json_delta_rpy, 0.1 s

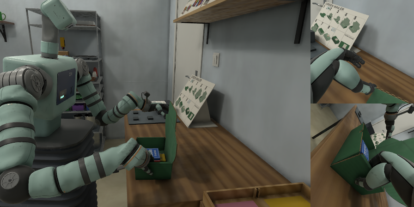R 477 -220 835, 33 21 -92, 10 96 26, 4, tips 10 31 104, 14 46 103, 4 49 104. L 565 84 949, 78 -41 -47, -47 -88 0, 54, tips 13 -6 105, 18 -73 105, 3 -73 105. Camera 490 -896 1276, 0 96 -27, 100 1 2

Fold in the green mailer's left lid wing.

{"right": {"grip": 0.00}, "left": {"position": {"x": -0.2, "y": -2.0, "z": 0.3}, "rotation": {"roll": 0.0, "pitch": 0.0, "yaw": -0.3}, "grip": 0.68}}
